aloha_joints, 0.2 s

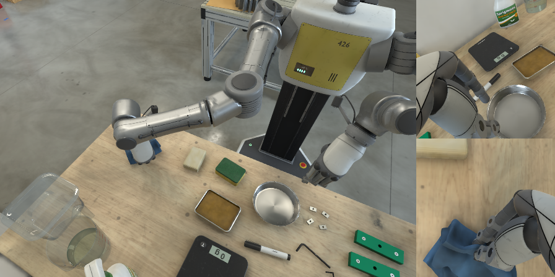R joints 92 3 114 65 -88 -82 -108, 626 -461 45, -32 -48 -82, 46 67 -58, 0, tips 17 42 135, 26 55 136, 7 56 135, -11 52 132. L joints 100 63 -85 118 -107 57 -104, 551 71 194, -3 -17 -98, -98 21 0, 17, tips 15 -28 134, 16 -74 136, 7 -47 80, -11 -43 71. Torso joints 737. Camera 948 -49 759, -54 -26 -80, -44 90 1
[1.742, 1.101, -1.489, 2.052, -1.860, 0.999, -1.814, 0.16, 0.015, -0.028, 0.134, 0.016, -0.074, 0.136, 0.007, -0.047, 0.080, -0.011, -0.043, 0.071, 1.597, 0.049, 1.992, 1.139, -1.543, -1.435, -1.876, 0.00, 0.017, 0.042, 0.135, 0.026, 0.055, 0.136, 0.007, 0.056, 0.135, -0.011, 0.052, 0.132, 0.737]

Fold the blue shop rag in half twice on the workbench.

[1.739, 1.099, -1.491, 2.054, -1.866, 0.998, -1.810, 0.16, 0.015, -0.028, 0.134, 0.016, -0.073, 0.136, 0.007, -0.047, 0.080, -0.011, -0.043, 0.072, 1.621, 0.073, 1.999, 1.158, -1.568, -1.448, -1.907, 0.00, 0.022, 0.078, 0.117, 0.020, 0.035, 0.126, 0.006, 0.045, 0.130, -0.011, 0.052, 0.131, 0.739]
